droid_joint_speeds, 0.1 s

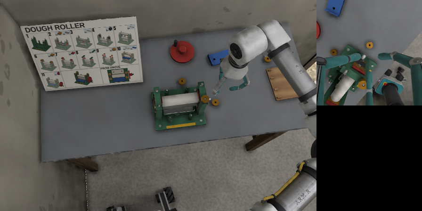R joints 81 75 -73 90 -93 97 18, 491 -453 197, 0 0 -100, -100 7 0, 44, tips 0 -28 199, 25 14 199, -25 14 200. Torso joints 375. Base. Camera 182 -110 1179, 30 -9 -95, -30 -95 0

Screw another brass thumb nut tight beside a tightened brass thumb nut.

[-0.37, -0.02, -0.12, -0.08, -0.07, -0.49, -0.38, 0.75, 0.000, 0.000, 0.000, 0.000, 0.000, 0.000, 0.000, 0.000, 0.000, 0.000, 0.000, 0.000, 0.00]
